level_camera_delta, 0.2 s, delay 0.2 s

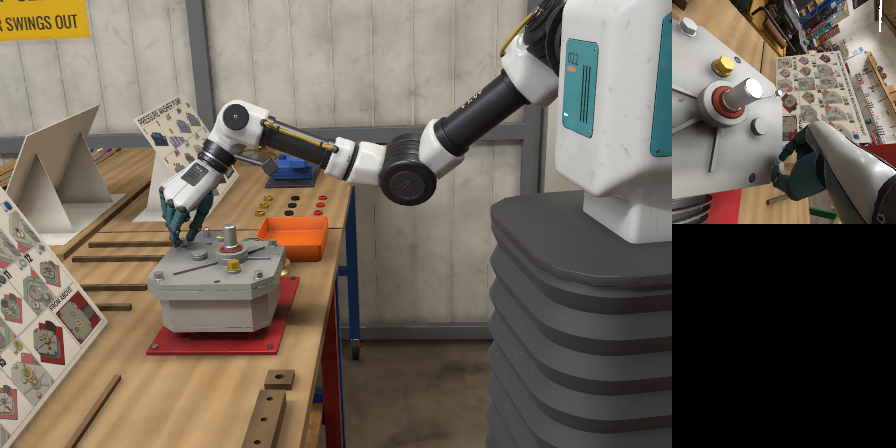R -292 423 1191, -31 93 20, -56 -1 -83, 9, tips 16 31 124, 16 63 125, 7 45 63, -10 42 56, -22 42 51. Base. Camera 1442, -1 32 95, 100 4 0

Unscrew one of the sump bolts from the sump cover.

R499499500476598485502t499498500i499501500m500499509r500498508l501498506 B500500500
